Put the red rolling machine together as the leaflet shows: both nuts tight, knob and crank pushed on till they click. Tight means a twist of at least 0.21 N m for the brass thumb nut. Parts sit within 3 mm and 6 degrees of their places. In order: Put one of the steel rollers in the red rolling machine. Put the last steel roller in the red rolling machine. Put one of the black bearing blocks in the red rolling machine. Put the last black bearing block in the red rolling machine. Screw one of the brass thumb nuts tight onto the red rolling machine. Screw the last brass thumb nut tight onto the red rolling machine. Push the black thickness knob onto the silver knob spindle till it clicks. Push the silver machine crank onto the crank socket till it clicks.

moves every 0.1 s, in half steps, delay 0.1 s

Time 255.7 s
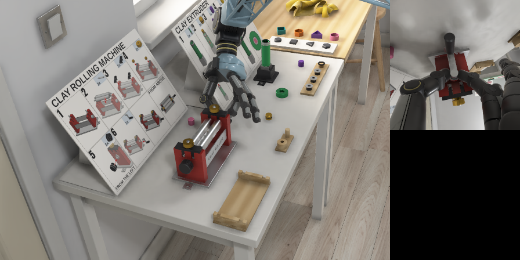C536 R502711556483568429587477457009t500481675i530595676m500513676r470595676e555592523

R502500500
R502500502
hold
R502498502
hold
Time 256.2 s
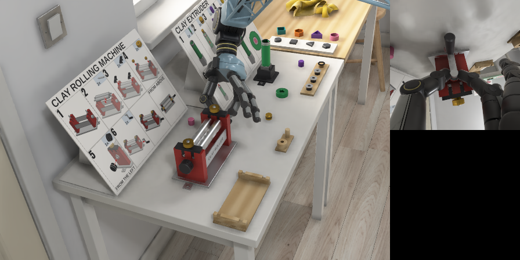C536 R502711556484567428588477458009t500481675i530595676m500513676r470595676e555593524

hold
R504500509
R509500516
R510500520
R507500516
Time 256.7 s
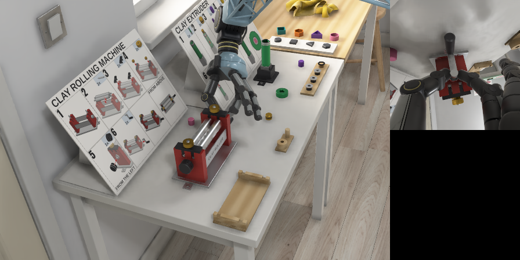C536 R503711559484567428588477458009t500481675i530595676m500513676r470595676e556593527

R505500507
hold
hold
R500498500
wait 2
R497500493
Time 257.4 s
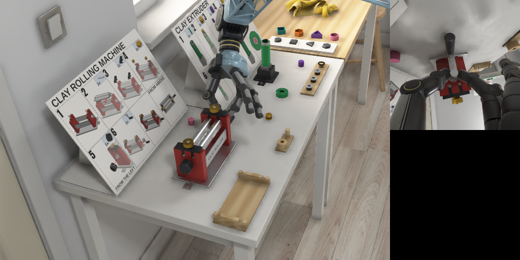C536 R504710560484567428588477458009t500481675i530595676m500513676r470595676e556593527

R493500486
R491500484
R493498486
R494498489
R494498489
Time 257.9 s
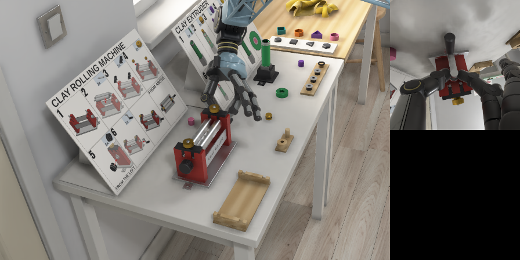C536 R502711557484567428588477458009t500481675i530595676m500513676r470595676e555593525

hold
hold
hold
hold
Rt500515494i500499500m500478490
Rt500505498m500492497
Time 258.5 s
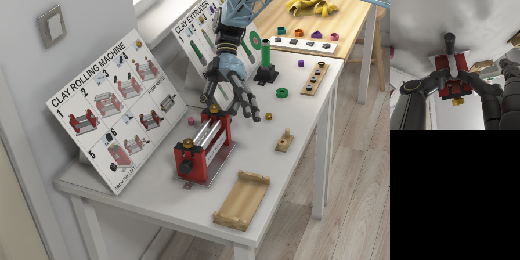C536 R502711556484567428588477458009t500481675i530595676m500513676r470595676e555592525

Rt500499500i500501500m500499500
Ri500501500m500500499
Rt500499500m500500499
R500500498m500500499
Rt500497500m500502500
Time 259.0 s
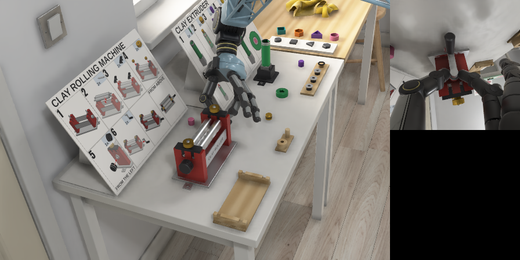C536 R502710556484567428588477458014t500478675i530596676m500515677r470595676e555592525

Rt500494500i500509495m500507501r500510495
Rt500493500i500517491m500509501r500517491
R500500500t500496500i500517490m500506501r500520488
Rt500499500i500514491r500516489
Rt500501500r500513490
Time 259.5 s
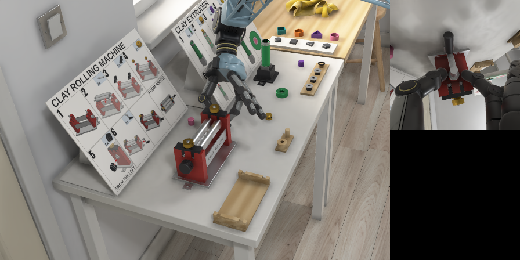C536 R502711556484567428588477458028t500472676i530612668m500523678r470613667e555592525

Ri500508494r500509493
Rm500501500r500506495
Ri500505496
R501500504i500506495
R503500507i500505495
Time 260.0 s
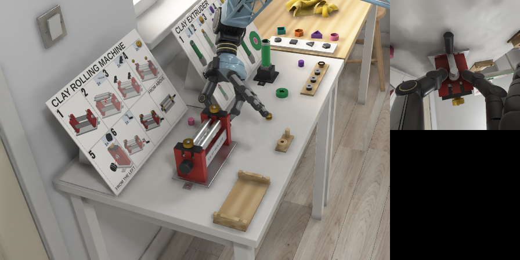C536 R502711556484567428588477458028t500473676i530620661m500524678r470624657e555592525

R504500509
R505500507i500503497
Ri500503497
Ri500503497
R500500500i500503497
Ri500503497
Ri500503497
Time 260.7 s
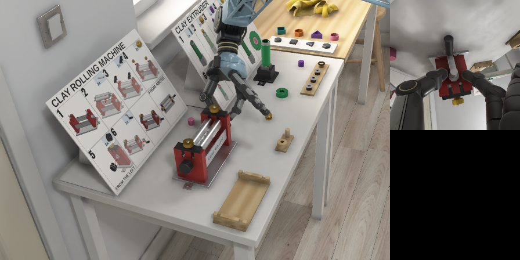C536 R503711558484567428588477458028t500473676i530619662m500524678r470624658e555593526

R502504500493500507500
R504508501485502511500i500503497e506522530
R504510503481502512500i500503497
R502508500483502511500i500503497
R502504500i500504496
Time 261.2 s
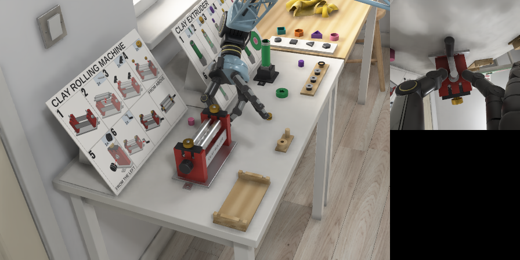C536 R503712558478559422589479459028t500473676i530616664m500524678r470624658e557596531

R502500500495500503500i500506495
Ri500506495
Rt500501500i500509492m500499500
Rt500504500m500496500
hold
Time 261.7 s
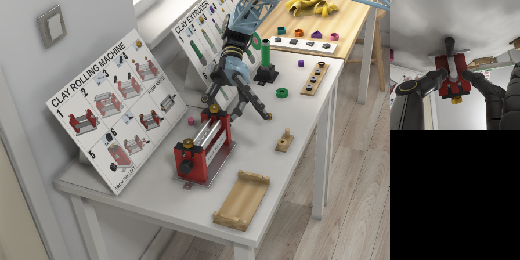C536 R503712558477556420589480460026t500474675i530620661m500523678r470624658e558598534

Rt500504500m500496500
Rt500504500m500496500
R500500500t500504500m500496500
Rt500504500m500496500
Rt500499500m500495500
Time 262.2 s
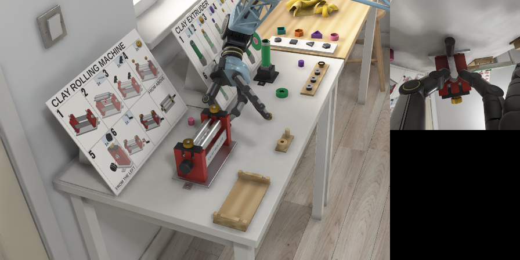C536 R503712558477556420589480460016t500479676i530620661m500518678r470624658e558598534

Rt500499500m500499500
Rt500507498i500503498m500490496r500499501
Rt500516494i500499501m500479490r500495504
Rt500522491i500494504m500472485r500491507
Rt500520491i500492506r500492506
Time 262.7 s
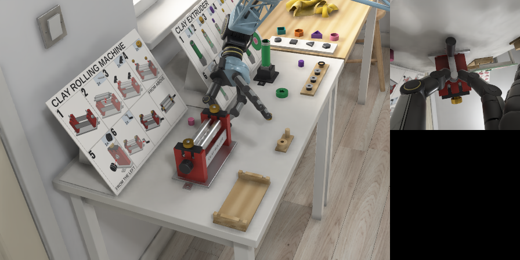C536 R503712558477556420589480460010t500481675i530621661m500514677r470621661e558598534

Ri500492506m500472486r500492506
Ri500492505r500492505
Rt500519492i500492505r500492505
R500498500502500498500i500492505r500492505
R500496500507500495500i500492505r500492505
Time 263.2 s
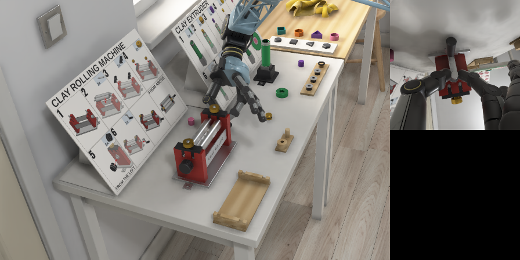C536 R503712558477556420589480460009t500481675i530607670m500514677r470608669e558598534

R498494498512498490500i500492505r500492505
R498492498515498487500i500494503r500493504
R498492498515496487500
R500494500510498492500
Ri500497501
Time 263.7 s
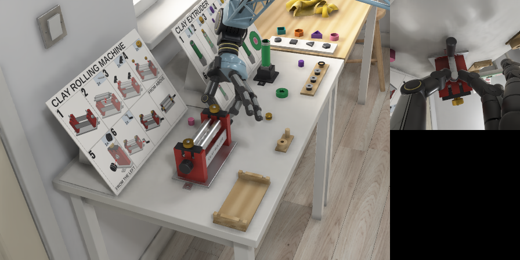C536 R503711558484566427588476459009t500481675i530598675m500514677r470598675e556595528

R500498500
hold
hold
R497500495498496502500
R494500491495494503500
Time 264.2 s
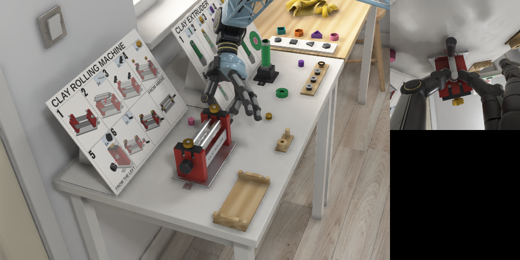C536 R503711558484566427588476459009t500481675i530595676m500514677r470598675e555594526

R493500486
R495500487498498502500
hold
R496498491
hold
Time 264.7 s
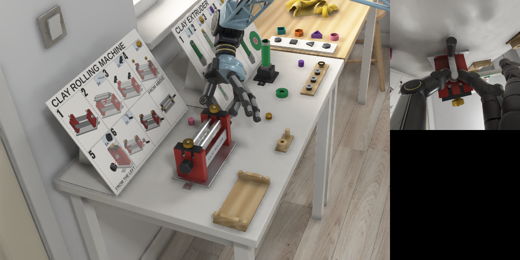C536 R502711556485565425589476462009t500482675i530595676m500514677r470598675e555596527

hold
R499498496
R502498500
R502498502
R502498502
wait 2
R500498500t500510496m500485494
R498498498t500501500m500499500
Rt500499500m500501500
hold
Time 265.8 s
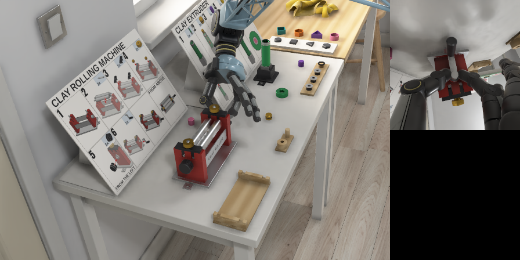C536 R502711557486564425589476462011t500481675i530595676m500515678r470598675e555596528

Rt500499499m500500499
R502498500m500500499
R508488512t500495500i500502499m500504500r500502499
R514474523t500497500i500510495r500509495
R515450528t500494500i500514492m500507500r500513492e509476504
R512432521t500492500i500516490m500508500r500515490
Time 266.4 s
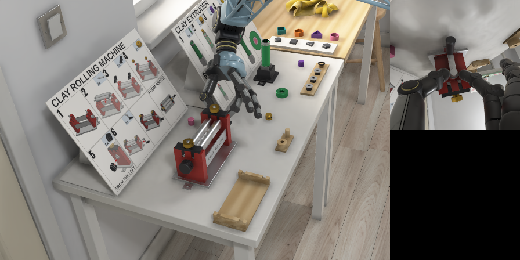C536 R503709559485564425589476462020t500476675i530598675m500519677r470600674e556594529

R507420516t500490501i500516490m500511501r500515489
R505420513t500489501i500514490m500512501r500513490
R504436511t500488500i500509493m500512500r500509493
R503456507t500490500i500504496m500510500r500506496
R502478502i500503497
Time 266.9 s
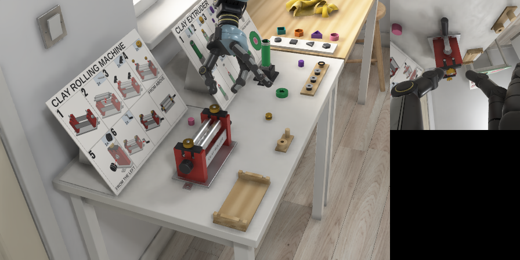C536 R505690563485565425589476462047t500464676i530619662m500534678r470621660e560583528

Ri500505496
R500500500i500503497
hold
Ri500505496
Ri500505496r500500499
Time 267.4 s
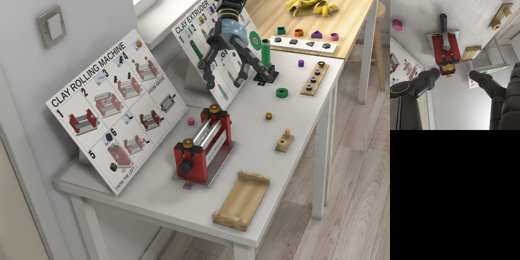C536 R505687564485564425589476462059t500458676i530618663m500540678r470624657e561581528

hold
Ri500504496r500501499
hold
hold
Ri500501499
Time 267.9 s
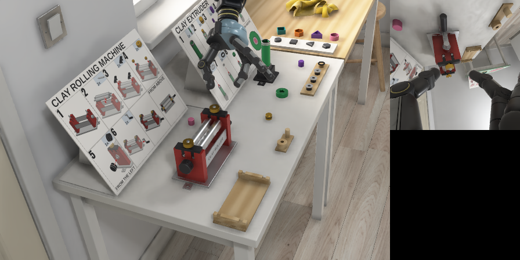C536 R505687564486564425589476462059t500457676i530624657m500540678r470625656e561582528

hold
hold
hold
hold
hold
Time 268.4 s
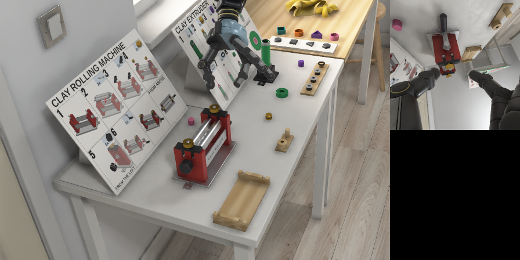C536 R505687564486564425589476462059t500457676i530625657m500540678r470625657e561582528

done
